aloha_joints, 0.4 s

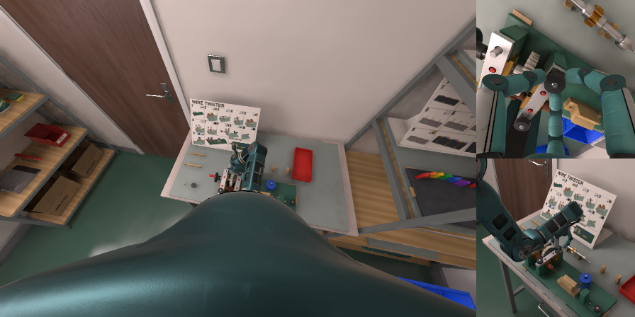R joints 8 14 86 40 -100 94, 462 17 124, -1 0 -100, -8 -100 0, 31, tips 0 -23 151, 21 12 151, -21 12 151. Torso joints 834. Base. Camera 97 4 912, 50 3 -87, 7 -100 0
[0.138, 0.246, 1.493, 0.704, -1.739, 1.642, 0.21, 0.000, -0.023, 0.151, 0.021, 0.012, 0.151, -0.021, 0.012, 0.151, 0.834, 0.000, 0.000, 0.000]

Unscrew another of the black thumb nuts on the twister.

[0.069, 0.080, 1.715, 0.434, -1.254, 2.444, 0.21, 0.000, -0.023, 0.150, 0.021, 0.012, 0.151, -0.021, 0.012, 0.152, 0.834, 0.000, 0.000, 0.001]
